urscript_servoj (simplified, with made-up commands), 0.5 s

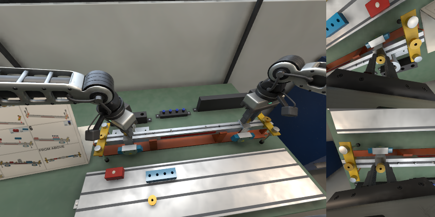R joints 82 77 -89 110 -94 84 -159, 387 -370 124, 0 0 -100, -20 98 0, 24. L joints 94 35 -105 116 -97 72 42, 388 89 120, 9 -8 -99, 64 76 0, 23. Torso joints 445. Base. Head -7 46. Camera 120 -10 500, 69 -8 -72, -12 -99 0
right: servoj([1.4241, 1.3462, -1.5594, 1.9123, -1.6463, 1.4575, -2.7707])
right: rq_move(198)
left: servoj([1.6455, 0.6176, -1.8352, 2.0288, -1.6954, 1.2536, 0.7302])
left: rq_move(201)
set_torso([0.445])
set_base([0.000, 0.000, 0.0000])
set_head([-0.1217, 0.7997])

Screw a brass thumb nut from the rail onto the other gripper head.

right: servoj([1.4056, 1.3438, -1.5671, 1.9082, -1.6601, 1.4327, -2.7713])
right: rq_move(255)
left: servoj([1.6350, 0.6157, -1.8414, 2.0243, -1.7077, 1.2459, 0.7307])
left: rq_move(255)
set_base([0.000, 0.000, -0.0001])
